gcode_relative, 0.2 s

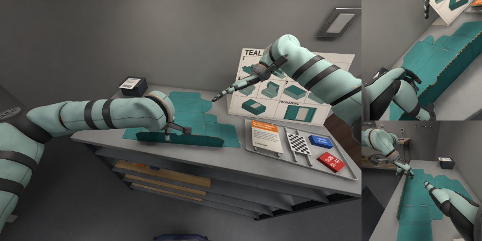R 552 -201 989, -62 11 -78, 48 84 -25, 23, tips 47 87 63, 22 118 85, 3 129 86. L 495 38 903, -8 1 -100, -99 10 8, 36, tips 14 -7 97, 13 -75 100, 5 -37 75. Base. Head 0 31. Camera 214 -1 1265, 70 0 -72, 0 -100 0

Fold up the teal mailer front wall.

T1 G91 G1 X0.0 Y0.0 Z0.0 A0.0 B0.0 C0.0 S23.6
T2 G91 G1 X0.0 Y0.0 Z0.0 A0.0 B0.0 C0.0 S79.8
T2 M100 (thumb) -0.7 10.2 1.0
T2 M100 (index) 2.6 -6.7 0.5
T2 M100 (middle) -0.6 -31.8 14.5
